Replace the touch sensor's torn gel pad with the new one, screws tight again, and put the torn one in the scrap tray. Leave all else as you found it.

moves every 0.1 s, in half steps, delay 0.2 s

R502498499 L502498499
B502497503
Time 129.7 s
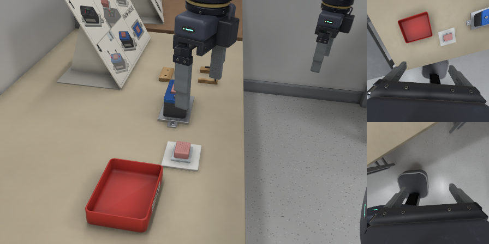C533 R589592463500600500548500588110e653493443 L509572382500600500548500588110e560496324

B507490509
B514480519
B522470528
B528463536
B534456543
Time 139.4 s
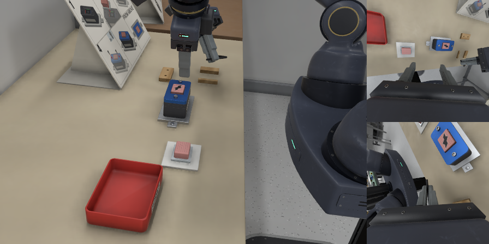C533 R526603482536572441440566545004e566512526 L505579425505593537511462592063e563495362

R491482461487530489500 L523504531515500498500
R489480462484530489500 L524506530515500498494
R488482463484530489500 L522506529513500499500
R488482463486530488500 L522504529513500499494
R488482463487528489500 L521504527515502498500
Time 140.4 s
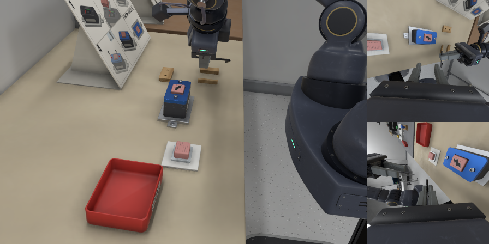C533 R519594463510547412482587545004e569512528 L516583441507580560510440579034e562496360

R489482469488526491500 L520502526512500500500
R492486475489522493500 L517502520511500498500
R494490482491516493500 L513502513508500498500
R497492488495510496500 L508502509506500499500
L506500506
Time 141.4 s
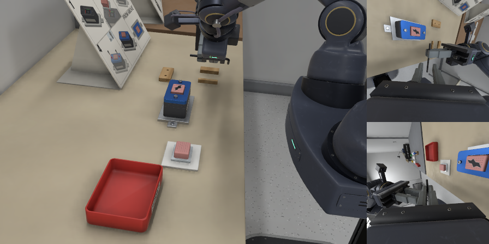C533 R515589454488535407504594534004e571511529 L522584450509571570509429570024e558498359

L503498498
hold
L503498498
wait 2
L502502503501500502497
L503508510503500501494
L504512514504500500500
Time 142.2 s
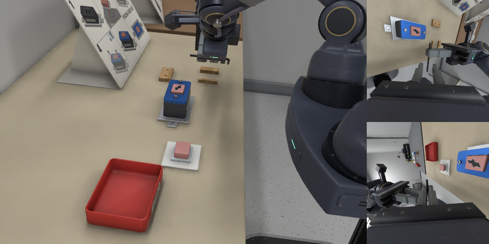C533 R515589454488535407504594534004e571511529 L522584450509571570509429570024e558498359

L503516517506502499500
L503518517506500499500
L503518517506500499496
L505514513505500501500
L503510510
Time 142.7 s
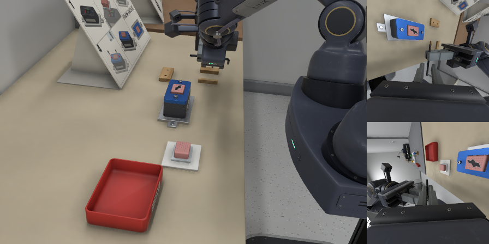C533 R515589454488535407504594534004e571511529 L522588454510567573508426567014e553500360

L503504505503500501500
hold
hold
L502498499500500500486
L503498501
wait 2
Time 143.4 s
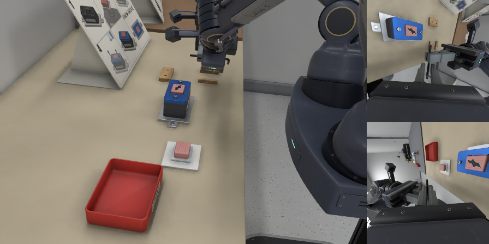C533 R515589454488535407504594534004e572511529 L522590456510565575509424565014e549503360

L502498499
hold
hold
R503498498500500500515
R503498498500500500514
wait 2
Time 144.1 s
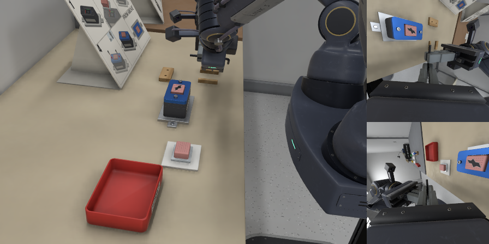C533 R515589454488535407505594534004e572511529 L523590456510565575509424565004e549503360

hold
hold
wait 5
R502494511
R502490527
R503490549504500500500
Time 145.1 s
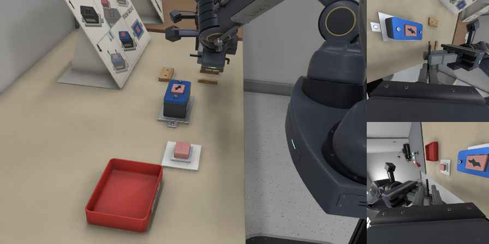C533 R515589454488535407504594534018e572511529 L522590456510565575509424565004e549502360

R502498566509500499500
R496514576520500498500
R489532583527500495500
R482540580532500495500 L499500503497504502500
R481544581535500496500 L497502506493508504500
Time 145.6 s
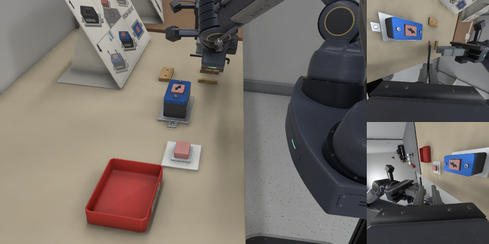C533 R514590470488544411506590543018e576509529 L523590456510565575509424565004e549502360

R482540576535498496500 L494506513491514508500
R484538575535500496500 L490508515487518510500
R482542576533500497500 L486508520484522512500
R480544577533500497500 L485508523482524513500
R480544579535500496500 L484510524481526516500
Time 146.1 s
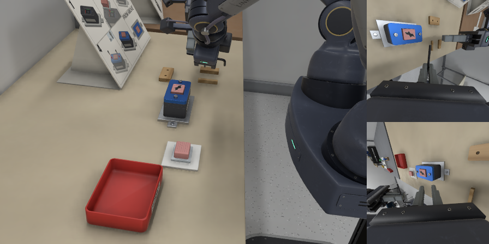C533 R509601491491569428509572568018e574509527 L520591459514572568521431569004e547502365

R481542578535500496500 L484510524481526516500
R485536569530500496500 L484510524481526516500
R486528559527500498500 L484510524481526516500
R489518541520500498500 L484510524481526516500
R495510526513500499500 L484510524481526516500
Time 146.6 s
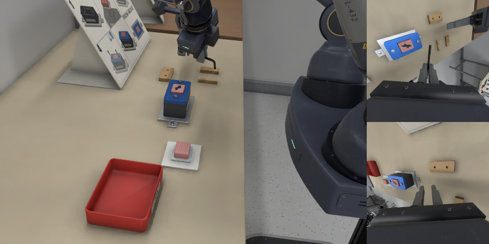C533 R504612511494587451511550586018e568512526 L516594466518585550546448572004e544503380

R498504513507500500500 L483510522480524514500
L481508523481526516500
L481508523481526516500
R502498496 L483508522481526516500
L481508523481526516500
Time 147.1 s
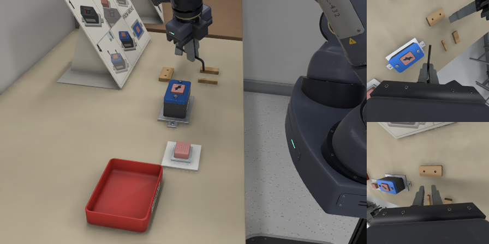C533 R502614517494591458511542590018e566512526 L510597472515594531569468565004e541507394

L478508522481526516500
L480510521480526514500
L483510522480524514500
L483510519485522514500
L484506516488520512500
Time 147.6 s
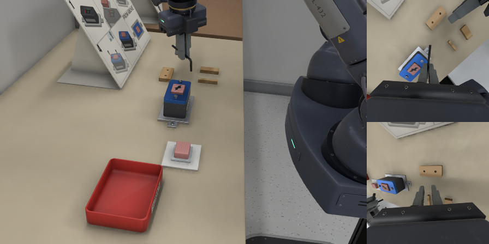C533 R502614516494591458511542590018e566512525 L505600479508599510586488550004e540513409

L488502512491514508500
L493500509492508507500
L499500503498504504500
hold
L501498497
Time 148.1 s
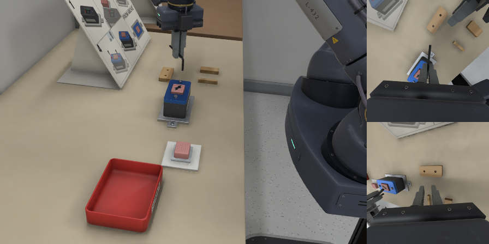C533 R502614516494591458511542590018e566512525 L501601483500600500592500539004e541518419

L501498497500500500500
hold
L503502498500506500500
L503504498500512500500
L505508497500516500500
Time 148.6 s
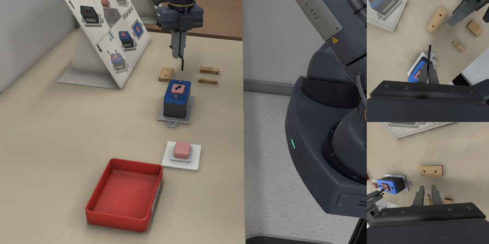C533 R502614516494591458511542590018e566512525 L501601483500600500592500538004e541518419

L506512499502520499500
L507516500502524499500
L506516499500526500500
L506514499500524500500
L507514500502524499500
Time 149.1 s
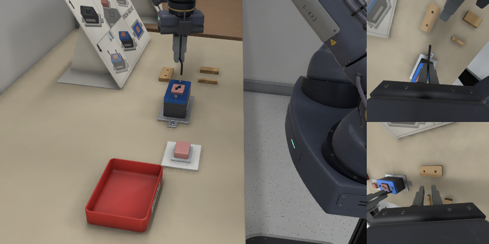C533 R502614516494591458511542590018e566512525 L502605483501600500598499521004e540519419

L507512500502520499500
L504508500500514500500
hold
L503500498501502502500
hold
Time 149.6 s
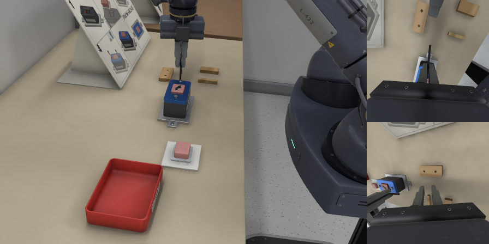C533 R502614516494591458511542590018e566512525 L503608484501600500600499504004e538521419

hold
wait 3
L501500497
L501502497
L501504497
hold
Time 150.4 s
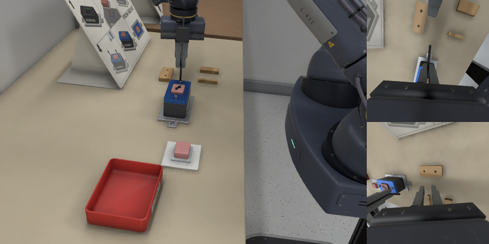C533 R502614516494591458511542590018e566512525 L503609484501600501600499504004e538520419

L502502499
hold
hold
L497502499502490499500
L495502499502480499500
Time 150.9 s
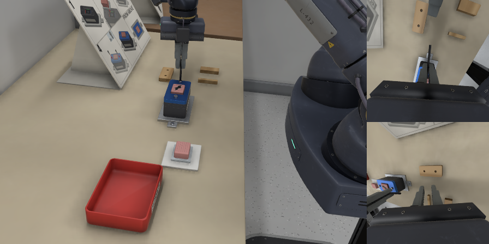C533 R503614516494591458511542590018e566512525 L503609484501600500600499504004e538521419

L494500497500476500500
L494500497501474502500
L494500497501474502500
L494500497501476502500
L494500497500474500500
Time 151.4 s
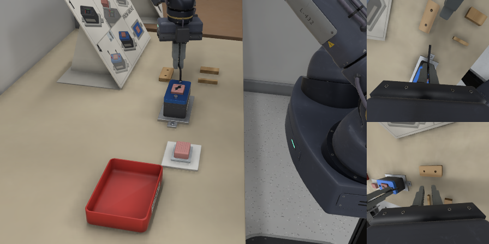C533 R503614516494591458511542590018e566512525 L502609484501600501598499522004e538521420

L495500496500474500500
L495500496501476502500
L494498494501476502500
L494498494501474502500
L494498494500476500500
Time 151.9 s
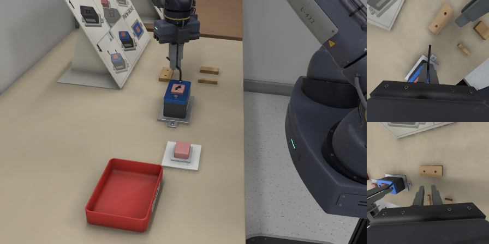C533 R502614516494591458511542590018e566512525 L500610483501600501590499544004e539521421

L497498495500486500500
hold
L501498497501498502500
hold
hold
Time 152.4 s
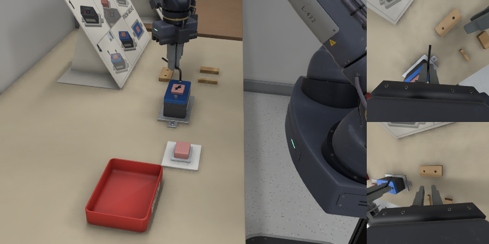C533 R503614516494591458511542590018e566512525 L499610482501600501583499555004e539521421

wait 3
L501498497
hold
hold
L500498496500496500500
L500500496500492500500
L499500494500486500500
L496500493500480500500
L495500491500476500500
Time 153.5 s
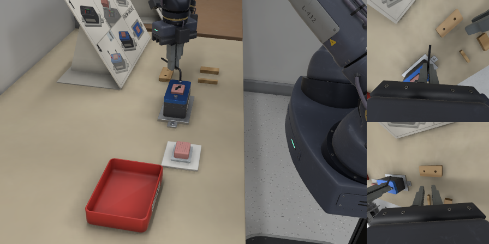C533 R503614516494591458511542590018e566512525 L498610482501600501581499558004e539521421

L495500491500476500500
L495498491499476503500
L495498491499478503500
L495498491501478502500
L498498492500478500500
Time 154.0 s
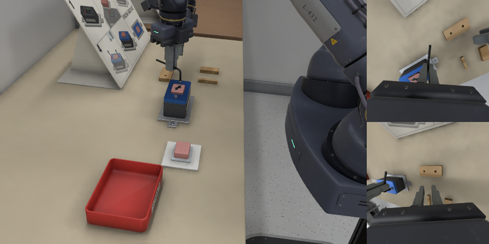C533 R503614516494591458511542590018e566512525 L497610481501600501568499574004e540521421

L499498494
L501498497498496501500
hold
hold
L499496494501486502500
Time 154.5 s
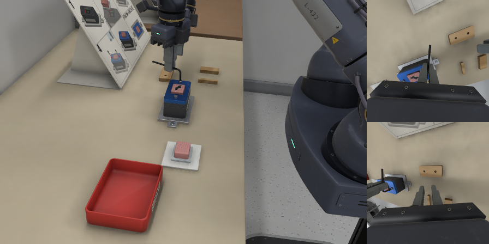C533 R502614516494591458511542590018e566512525 L496610480500600501556499583004e540520422

L496496489501470502500
L495498487500464500500
L495498487500464500500
L496498486500464500500
L496498486501464502500
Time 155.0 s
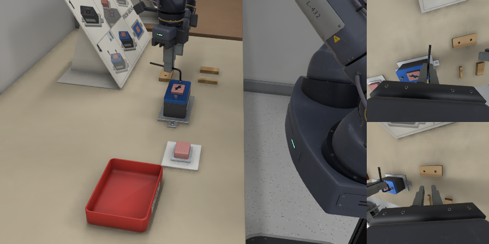C533 R503614516494591458511542590018e566512525 L496610478500600501541499591004e541519422

L499498487499466503500
L499498487498466501500
L499498487498466501500
L499498487500464500500
L501498486501464502500
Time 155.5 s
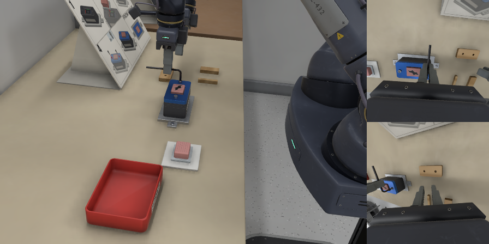C533 R503614516494591458511542590018e566512525 L495610476500600501510499599004e543518422

L502498487499466503500
L502498487498464501500
L502500487500464500500
L504500486500464500500
L504500486499468503500
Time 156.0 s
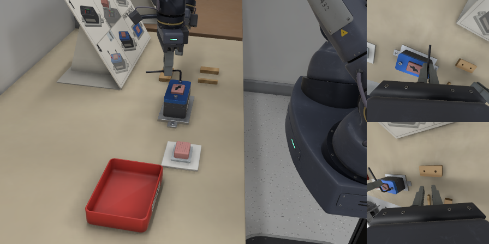C533 R503614516494591458511542590018e566512525 L495610473499600501477499597004e545516422

L504498491499478503500
hold
hold
L502500492500486500500
L505500488500472500500
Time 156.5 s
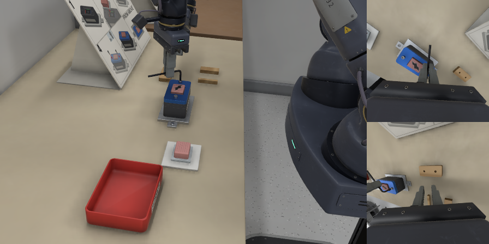C533 R503614516494591458511542590018e566512525 L496610471499600501456499590004e547515422

L506498487498464501500
L508498486498462501500
L508496486498464501500
L509496488500464500500
L509496488500464500500
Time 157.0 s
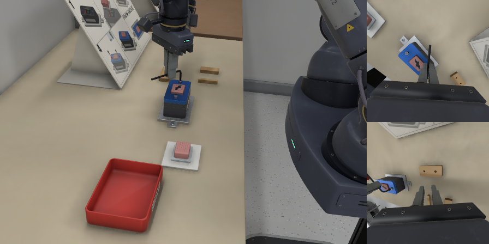C533 R503614516494591458511542590018e566512525 L497610469499600501436499577004e549513423

L510496489498464501500
L510496489498462501500
L511496491500462500500
L511498491500464500500
L511498491500464500500
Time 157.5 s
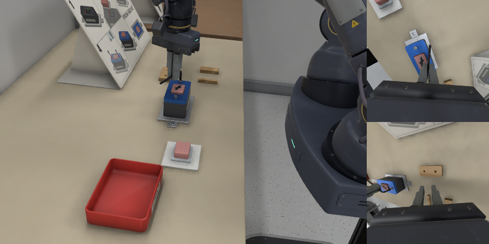C533 R503614516494591458511542590018e566512525 L499610467499600500414499552004e553512425

L512498493500464500500
L512496493498464501500
L510496494498464501500
L511496496500464500500
L511496496500462500500
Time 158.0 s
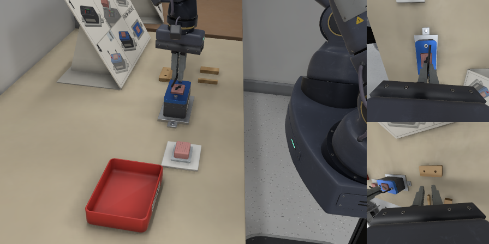C533 R502614516494591458511542590018e566512525 L502610466499600500402499521004e557510426

L511496496500464500500
L512498497500464500500
L512498497500464500500
L513498499500462500500
L513498499498462501500
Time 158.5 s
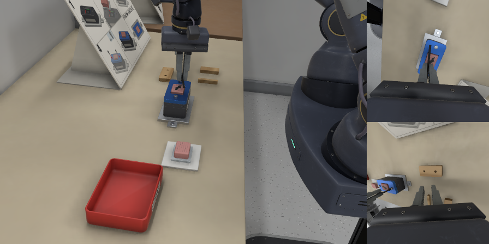C533 R503614516494591458511542590018e566512525 L505610466499600500401499488004e561510429

L512498500498464501500
L512498500500466500500
L508498498500480500500
L505498497500492500500
hold
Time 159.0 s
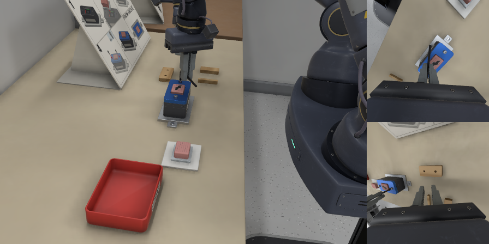C533 R503614516494591458511542590018e566512525 L508609467499600499410499456004e566510432

hold
hold
L502496496
L502492496
L502488496
L501486497500504500500
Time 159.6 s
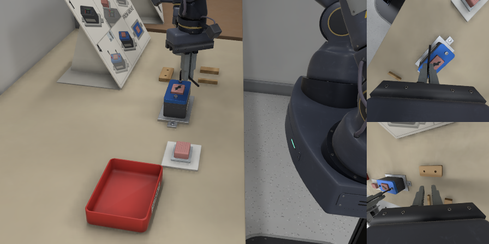C533 R502614516494591458511542590018e566512525 L508609467499600499412499453004e566510432

L496490498500518500500
L491494493500532500500
L489496490498538501500
L489494490498540501500
L488494491500540500500
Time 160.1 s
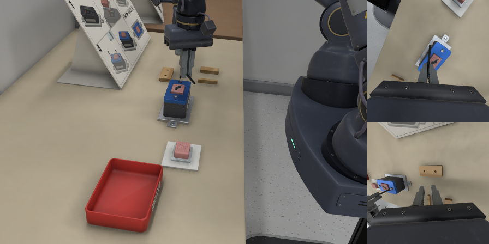C533 R502614516494591458511542590018e566512525 L506607466499600499406499467004e565510430

L488494491501540502500
L488494488501540502500
L491494489498540501500
L489494490498538501500
L489496490500538500500
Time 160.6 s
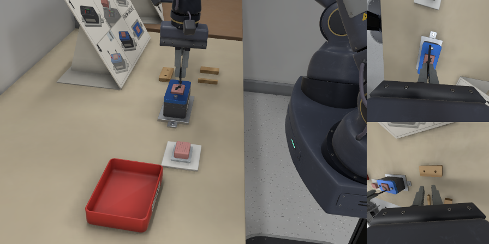C533 R502614516494591458511542590018e566512525 L503606464498600499400498504004e561508426

L488496488500540500500
L488496488500540500500
L489496490501538502500
L489496490501538502500
L489496490498538501500
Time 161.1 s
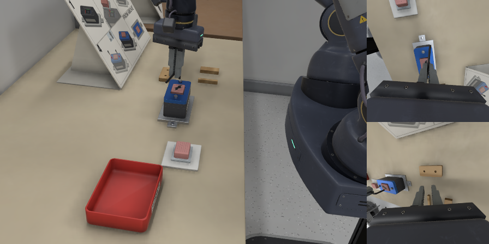C533 R502614516494591458511542590018e566512525 L499605462497600499408497539004e557508422

L489496490498540501500
L490498492500540500500
L490498492500540500500
L490496492501538502500
L490496492501538502500
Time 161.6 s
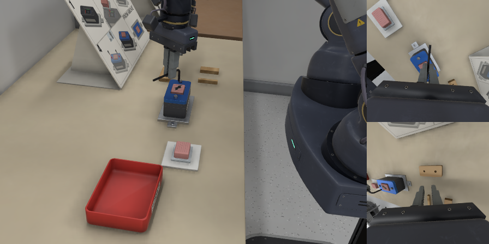C533 R503614516494591458511542590018e566512525 L496605460496600500428497570004e553507418

L494498494500540500500
L494500494498540501500
L495498496498538501500
L494498494500538500500
L497498495500540500500
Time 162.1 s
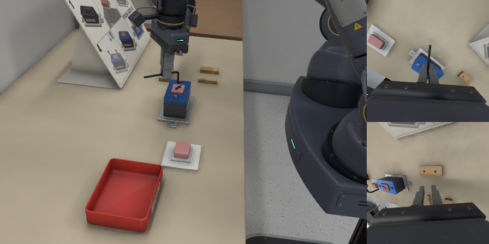C533 R502614516494591458511542590018e566512525 L494605458495600501458497591004e550508414

L497500495500540500500
L498500497500540500500
L498500497501540502500
L499500498501538502500
L502500499498540501500
